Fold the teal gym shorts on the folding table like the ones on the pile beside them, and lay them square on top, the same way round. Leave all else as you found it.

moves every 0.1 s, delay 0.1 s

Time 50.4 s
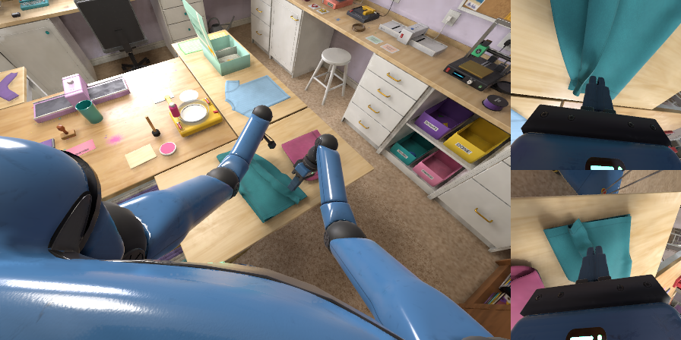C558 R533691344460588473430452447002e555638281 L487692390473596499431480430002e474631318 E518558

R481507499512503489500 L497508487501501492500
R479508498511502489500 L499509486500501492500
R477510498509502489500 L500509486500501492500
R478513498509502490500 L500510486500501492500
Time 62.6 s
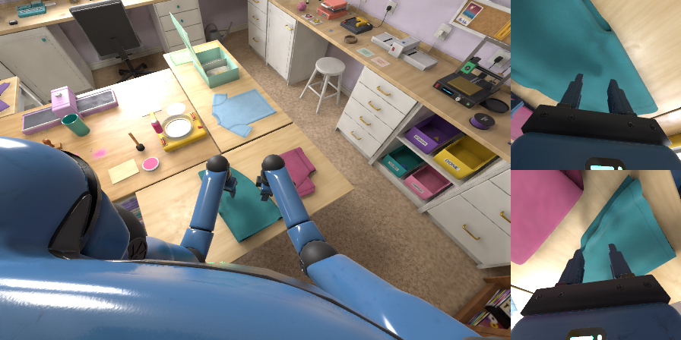C558 R507706346491600501493500400046e539643270 L467708346502600503406501535046e452655266 E518558

R492503505501487500504 L496502489501516500504
R492503506501487500500 L496502490501516500500
R493503506500487500504 L497502491500515500503
R494504504500489500500 L498503491500513500500
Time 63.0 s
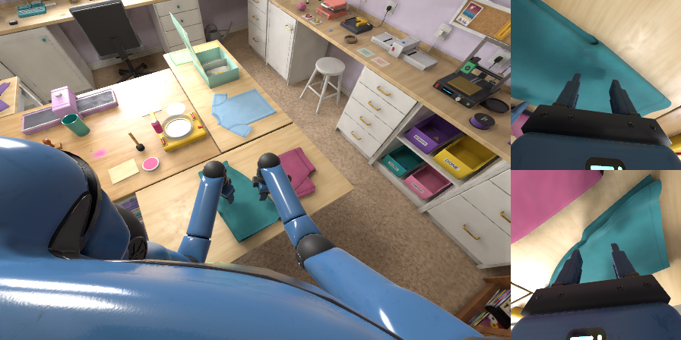C558 R504708348491600499515501401054e536640274 L465709342503600504418501557054e451655261 E518558

R494504504500490500503 L498503492500512500504
R495503504500490500500 L498503493500511500500
R495503504500491500504 L499502493501510500504
R495503504500492500500 L500502494501509500500
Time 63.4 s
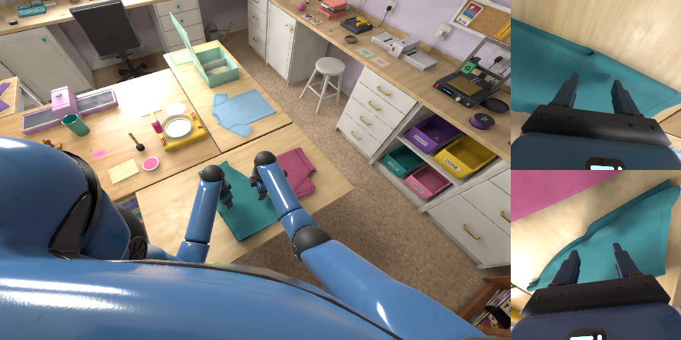C558 R501709350492600497531500405061e534637278 L464710338504600503430501572061e450655258 E518558

R495502504500493500504 L500501495500509500504
R495502503500494500500 L499501496500508500500
R495502503500494500503 L499502497500506500503
R496501503500495500500 L499502496500506500500
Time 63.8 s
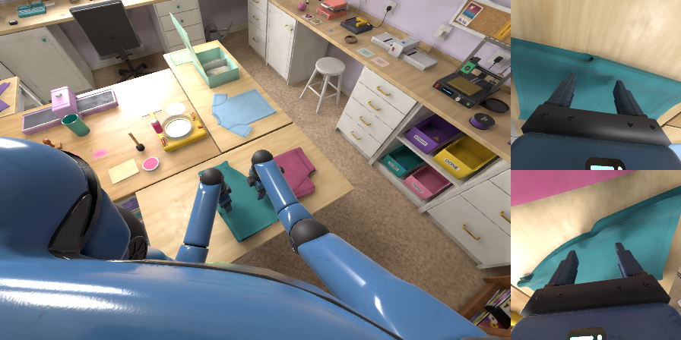C558 R499711352492600496542500409069e532634281 L464711336504600503441500581069e450655255 E518558

R497502502500496500504 L500501496500506500504
R497502502501496500500 L501500497500505500500
R497501501500496500500 L501500498500504500500
hold
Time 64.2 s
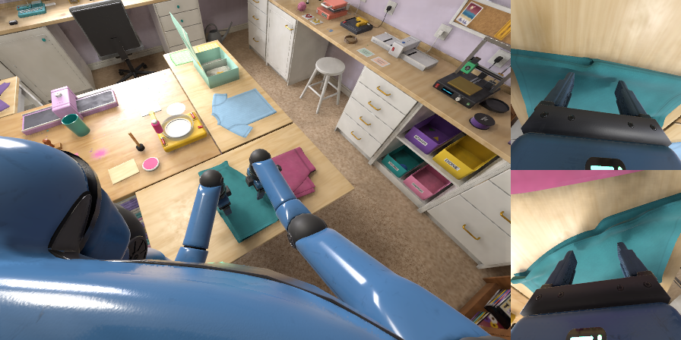C558 R498712353493600496548500413076e531632284 L464711334505600503448500585076e450655254 E518558

R500500500500499500500
R500500500
hold
L500500500
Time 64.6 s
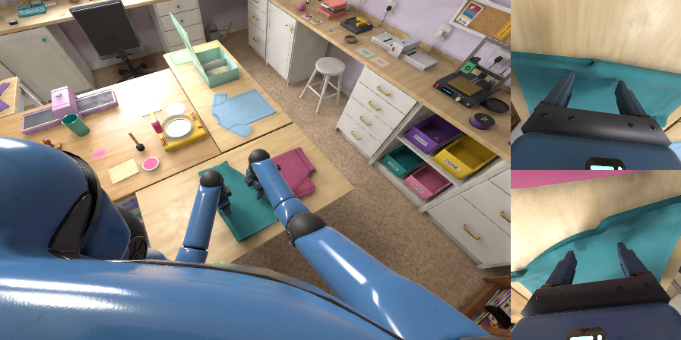C558 R497712353493600495551500414076e530631284 L464712334505600503450500586076e450655254 E518558

R500501500 L500502500
R500503501 L500504500
R501505501501500500500 L500506499
R502507501501500499500 L500507499500501501500
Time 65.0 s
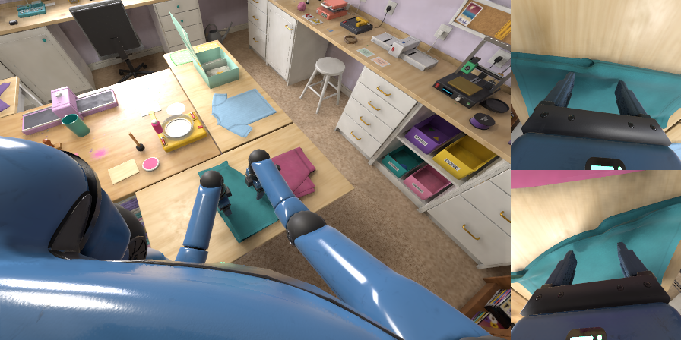C558 R497713353493600496550500414076e530631285 L464713334505600503450500586076e450655254 E518558

R502508501 L501508500
R501507501 L502508500500500501500
R500506500 L501506500
R500504500501501499500 L500504500
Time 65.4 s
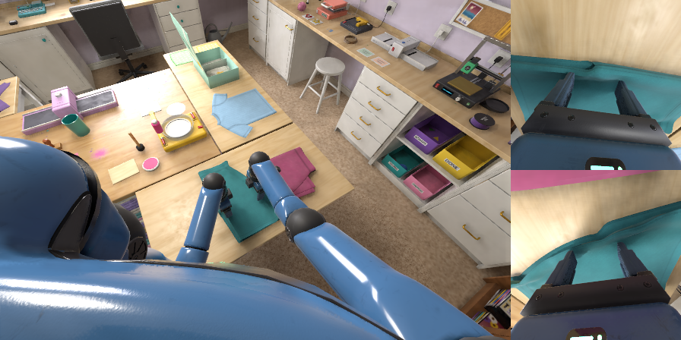C558 R498716354494600496551500414076e529629286 L464717334503600502450500587076e450655254 E518558

hold
R500501499500500500500
hold
hold
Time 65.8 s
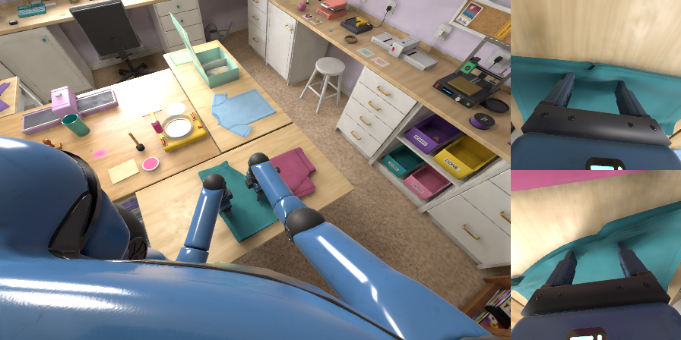C558 R498717354494600497550500413076e529629287 L464717334503600502450499587076e450655254 E518558

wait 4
R500502499 L500502500
R500503499 L500503500
R499504500 L500503500
R499504501 L500503500
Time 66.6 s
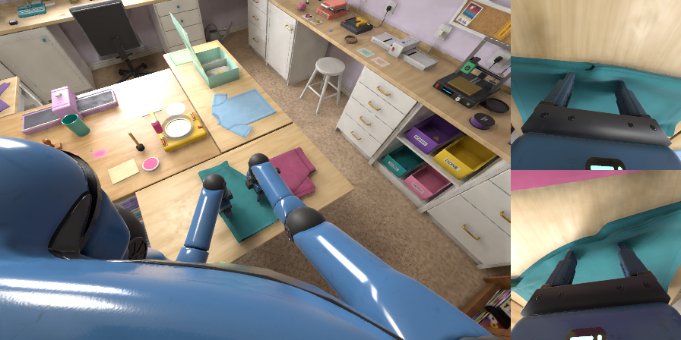C558 R498718353494600497550500413076e529628287 L464718334503600502450500587076e450655254 E518558

R500504500 L500503500
R500504500 L501503500
L501503500
R500504499 L500504500
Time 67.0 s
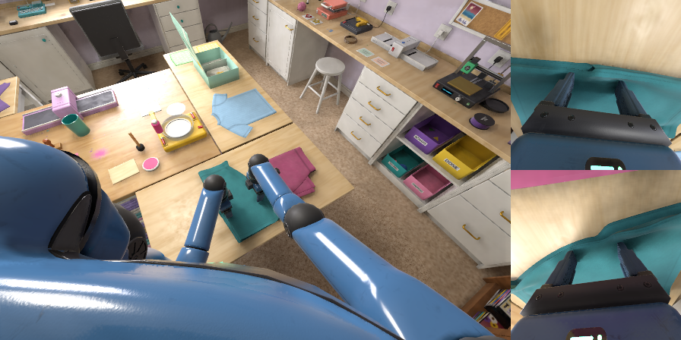C558 R497720354494600497550500413076e528626289 L464719334503600503450499587076e450655255 E518558

hold
L500503500
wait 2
R500503500500500501494 L500503500500500500494
R500504500
hold
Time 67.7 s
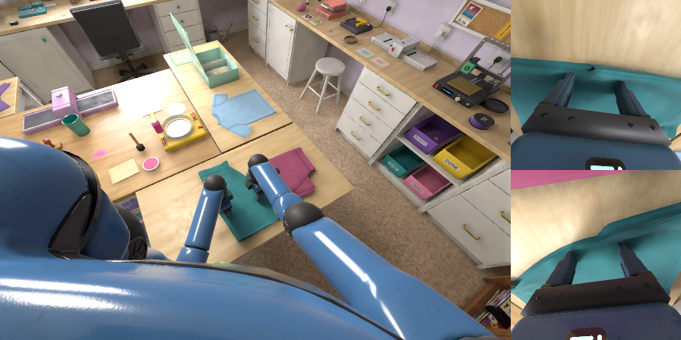C558 R497719354494600497550500413076e528626290 L464719334503600503450499587076e450655255 E518558

L500504500
hold
hold
R500504499500500500495 L500504500500500500494
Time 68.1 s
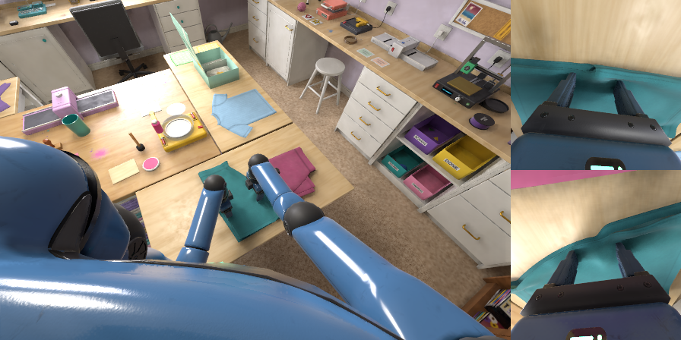C558 R497720354494600497550500413070e528626290 L464719335503600503450499587070e450655255 E518558

hold
R500504500500500500497 L500503500
hold
R500504499500500501496 L500504500499500500495
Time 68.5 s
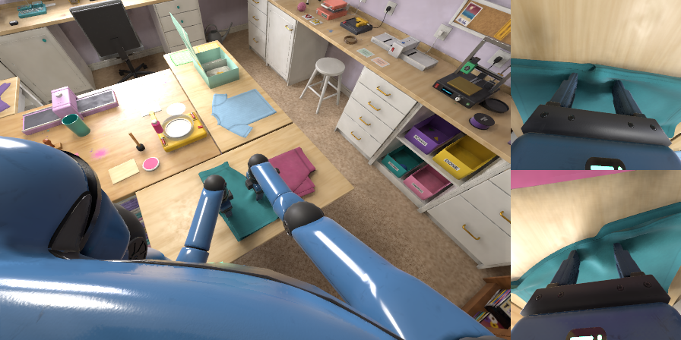C558 R497720354495600497550500413063e528626290 L464719335503600503450499587065e450655255 E518558

hold
L500504500500500500500
hold
R500504499500500500494 L500503500500500500494
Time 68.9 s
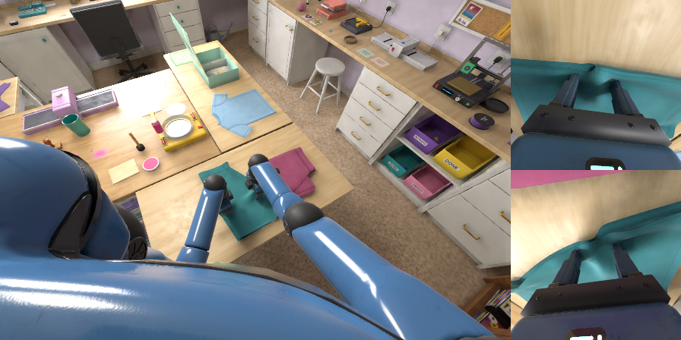C558 R497720354494600497550501413059e528626290 L464719335503600503450499587060e450655255 E518558

hold
L499504500
hold
R500505499500500500495 L500504500500500500494
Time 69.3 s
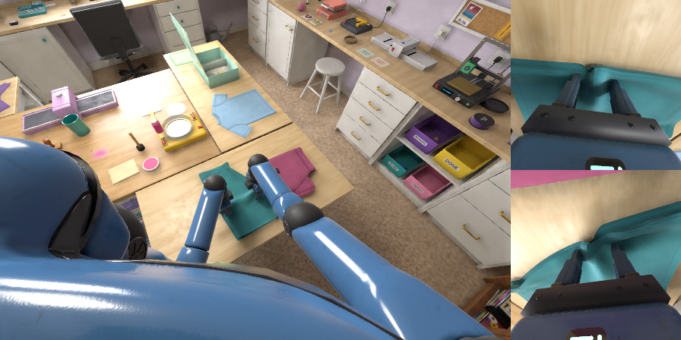C558 R497720354494600497550500413054e528626290 L464719335503600503450499587055e450655255 E518558

hold
R500504499500500501497
hold
R501504500500500500496 L500504500499500500494
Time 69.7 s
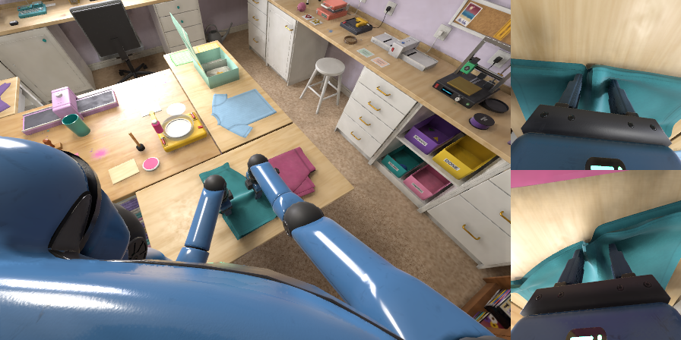C558 R497720354494600497550501413047e528626290 L464719335503600503450499587049e450655255 E518558

hold
R500505499 L499503500
hold
R501504499500500501494 L500504500500500500494
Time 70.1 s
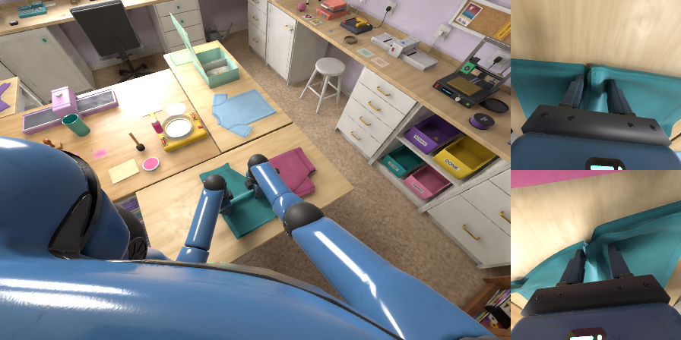C558 R497720354495600497550500413043e528626290 L464719335503600502450499587044e450655255 E518558

hold
hold
hold
R500504500499500500494 L499504500500500500494
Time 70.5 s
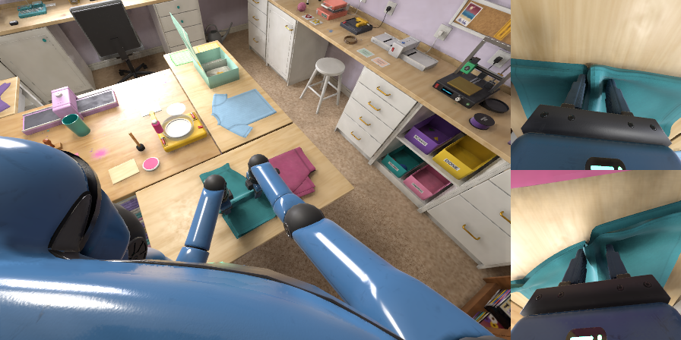C558 R497720354494600498550501413038e528627289 L464719335503600503450499587039e450655255 E518558

hold
hold
R501504499 L500504500499500500500
R501504499500500500495 L500504500499500500493
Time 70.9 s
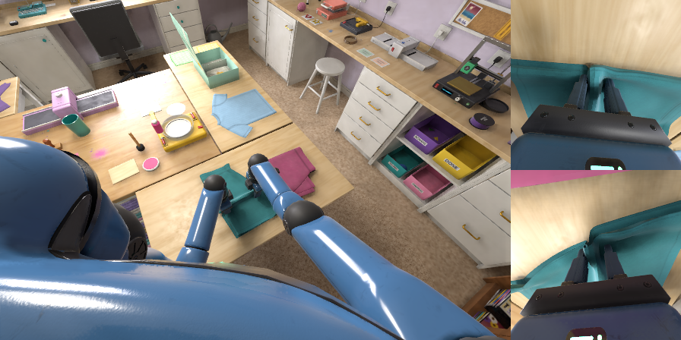C558 R497720354494600497550500413032e528625290 L464719335503600503450499587033e450655255 E518558

hold
R500505499500500500497
hold
R501504499500500500496 L499504499500500500494
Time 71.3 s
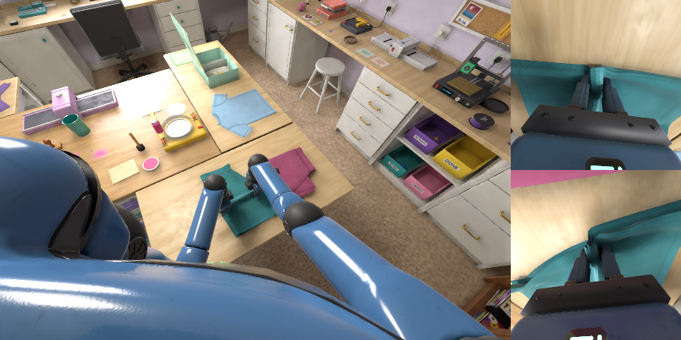C558 R497720354494600497550500413025e528626290 L464719335503600503450499587027e450655255 E518558

hold
R500504499500500500494 L499504500499500500494
hold
L500504500500500500500
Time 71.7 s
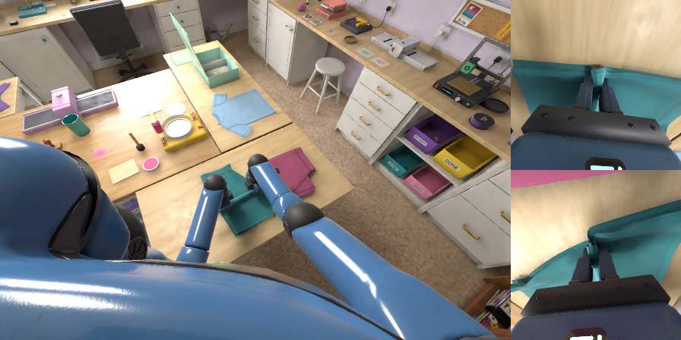C558 R497719354495600498550501413017e528626290 L464719335503600502450499587018e450655255 E518558

R501505499
R501505499499500501493 L499504500500500500493
R500504499
R501504499500500500493 L499504500499500500493
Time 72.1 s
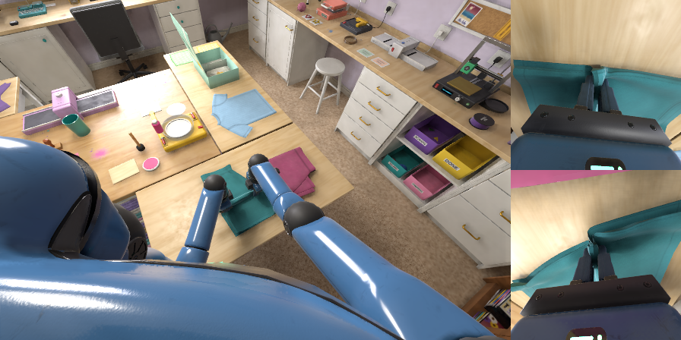C558 R497719354494600497550501413014e528626290 L464719335503600503450499587014e450655255 E518558

hold
R501505499500500500494 L500505500500500500494
R501505499499500500494 L500504500500500500494
R501505499499500500494 L499504499500500500494
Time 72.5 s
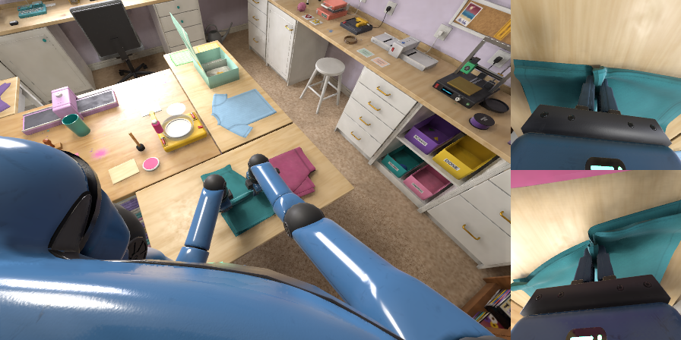C558 R497719354494600497550501414012e528626290 L464719335503600503450499587012e450655255 E518558

hold
R501504499
hold
hold
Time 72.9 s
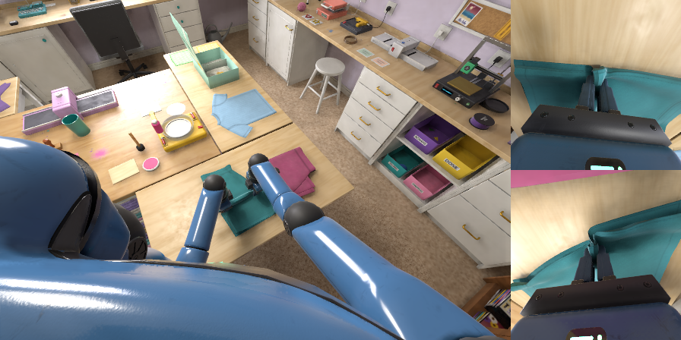C558 R497719354494600497550501414012e528626290 L464719335504600503450499587012e450655255 E518558

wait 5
R501501499 L500501500
R501498499 L500498499499500501500
R501496498 L500495500
R500493498 L500493501
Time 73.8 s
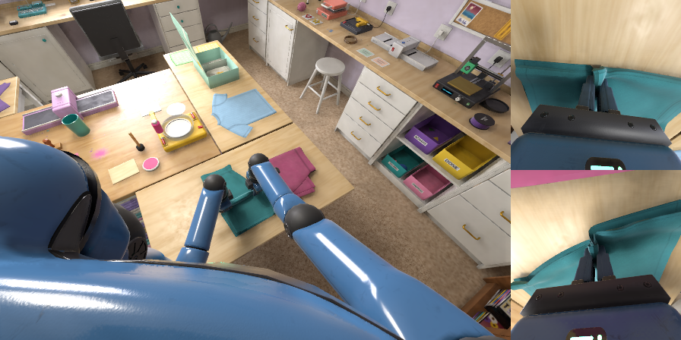C558 R497718354494600497550501414011e529627288 L465718334503600502450499587012e450655254 E518558

R500491499 L500491501
R501489499 L500490500
R502487499500501499500 L500487500
R502485499 L499484499
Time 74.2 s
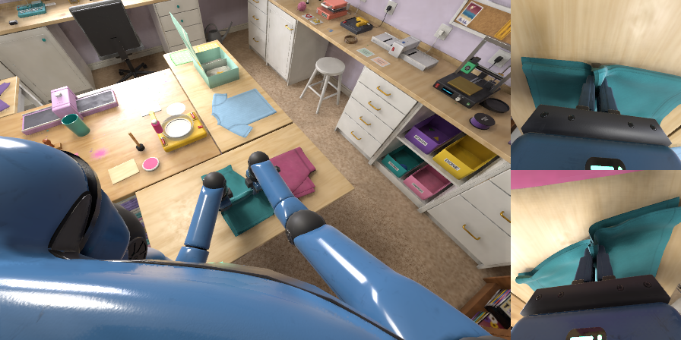C558 R497715353494600497550500414011e530630285 L464715334503600502450499587011e450655254 E518558

R501483500 L499482500
R501482499 L499480500499500501500
R500478500501501501500 L499476501501500502500
R500474501503502503500 L500474502503502502500
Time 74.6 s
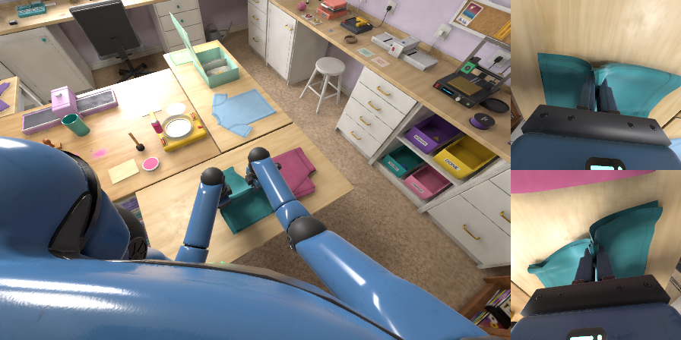C558 R498707353494600497549500413011e531633282 L464707334502600502450499587011e450655255 E518558

R502472500504502503500 L501472502504503502500
R504470500504503503500 L502469502505503503500
R504470500505504504500 L501469503506503503500
R504471499506505504500 L501470504506505503500
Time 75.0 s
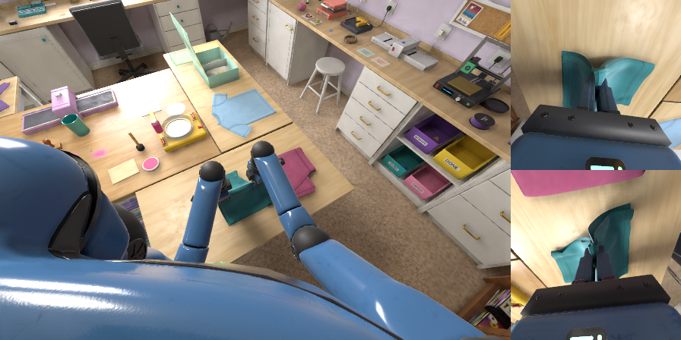C558 R499695353490599503546508412011e534638277 L464694335499600508453492588011e450655255 E518558

R505472499506506504500 L501472505506506503500
R506472498507506504500 L502473506507507503500
R507474497507507504500 L503475506508507503500
R508476496506507503500 L503476507507507503500
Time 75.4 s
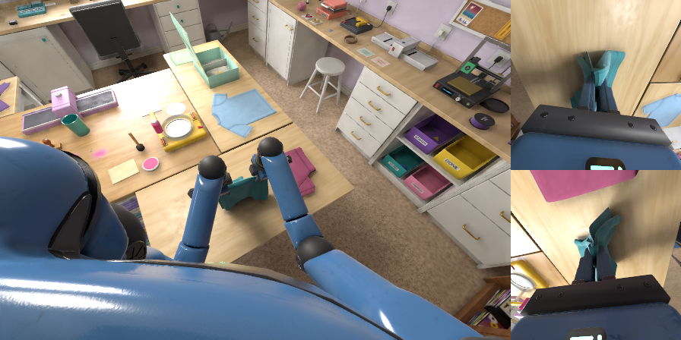C558 R501682353484598515538520409010e537642271 L465681338496598519462481590011e449655256 E518558

R508478497506508503500 L504478508506509503500
R508480498505510502500 L505481509506510502500
R508483498505510501500 L505483510505510501500
R508486498504509501500 L505484510505509501500
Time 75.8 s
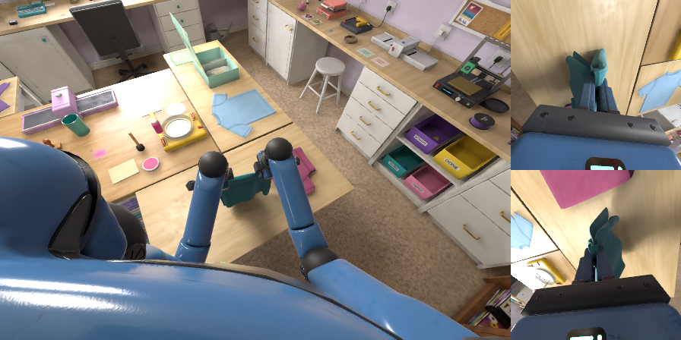C558 R504672351483595526524529408010e539645266 L467671341495595529475470592011e450655258 E518558

R508487498504508501500 L506486508504508501500
R508489498503507501500 L506488507504507500500
R507491498503506501500 L506491507503506500500
R506491498503505501500 L505493507502505501500
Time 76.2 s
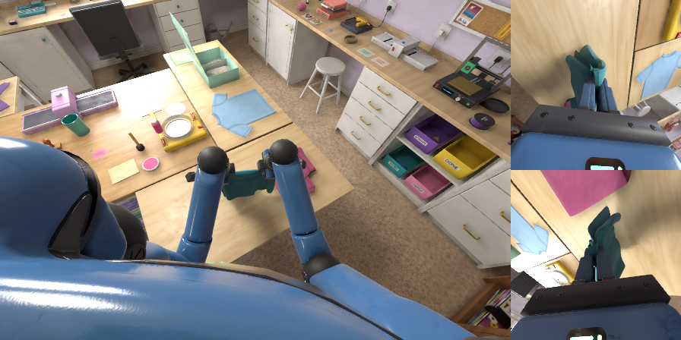C558 R508666350485593533512535407010e541647263 L470665345498593536487464593011e451655261 E518558

R505492499502504501500 L504494506502505501500
R504494499501504501500 L504494505502504500500
R503496499501502500500
hold
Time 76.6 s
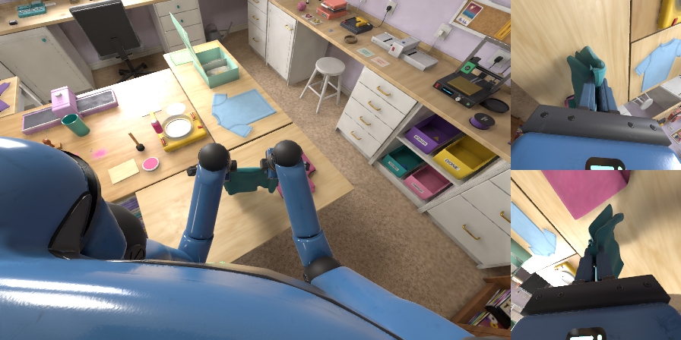C558 R510663350486592537505538408010e541647262 L472662348500592539494461592011e452655264 E518558

hold
hold
hold
hold
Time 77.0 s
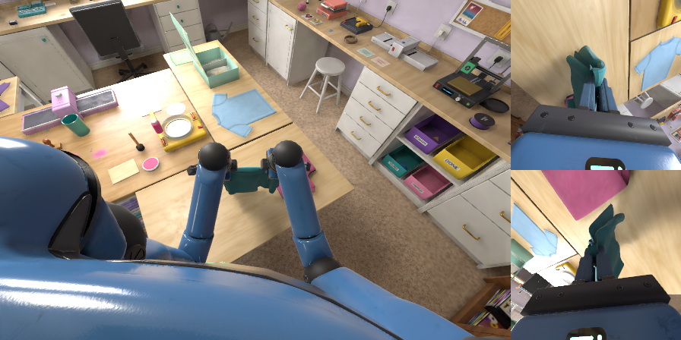C558 R510662350486592538505539408010e541648262 L472662348501592539495461592011e452655264 E518558

hold
hold
hold
hold
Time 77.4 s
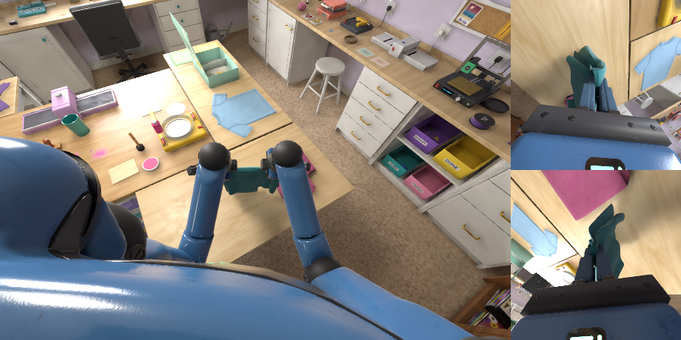C558 R510662350486592538505539408010e541648262 L472662348501592539494461592011e452655264 E518558

hold
hold
hold
hold
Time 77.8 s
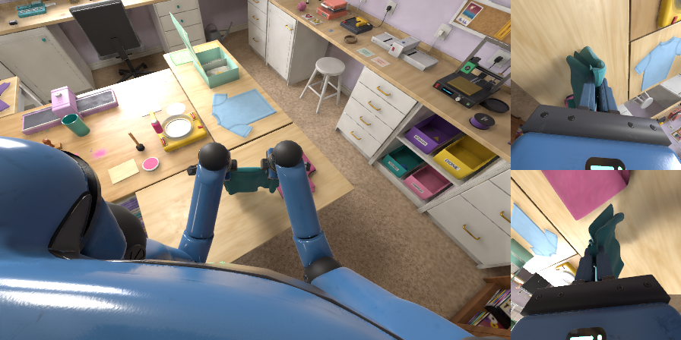C558 R510662350486592538505539408010e541648262 L472662348501592539494461592011e452655264 E518558

hold
R502499500500502500500 L502499502501501500500
R505499501501503500500 L505498505501502500500
R507499502501503500500 L507498505501503500500
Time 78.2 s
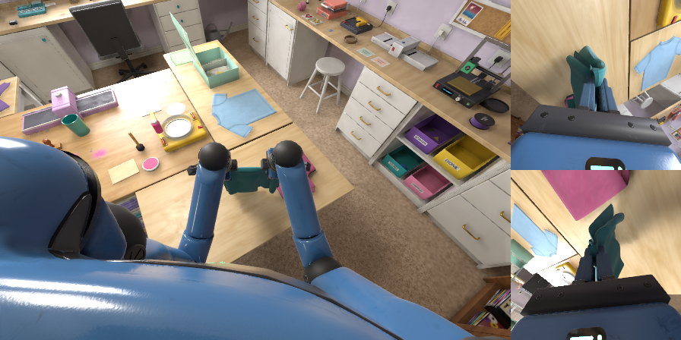C558 R511662350487592538504539408010e541648262 L472662348501592539495461592011e452655264 E518558

R508499502501503500500 L507498505501503500500
R508498502501503500500 L507498506502503500500
R509498501501503500500 L508499507502504500500
R509498501501504500500 L509498507501504500500
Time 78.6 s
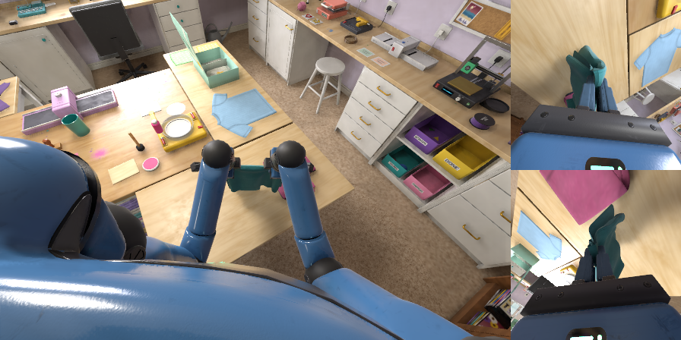C558 R514662351489591540500540408010e542648261 L475662351503591541499459591011e453655266 E518558

R510497502502504500500 L510497507501504499500
R511497503502504500500 L511498507502505499500
R511497504501505500500 L512499508502505500500
R512498504502506499500 L514498510502505500500
